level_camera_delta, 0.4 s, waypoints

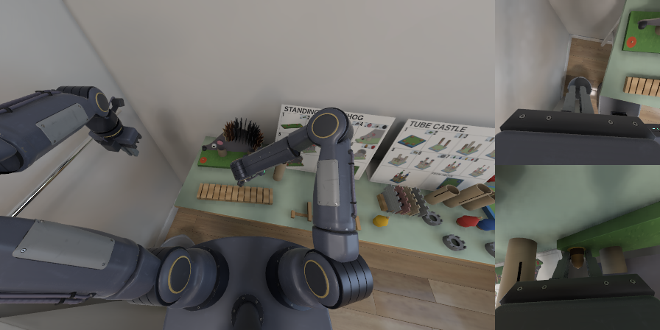R 69 646 475, 41 66 63, -83 -1 55, 30. L -400 443 370, -12 98 16, 99 14 -8, 7. Base. Head 0 54. Camera 683, 0 82 58, 100 0 0

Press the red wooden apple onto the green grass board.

R498498498500500500509 L505501502501500500540 B500500500 E500500
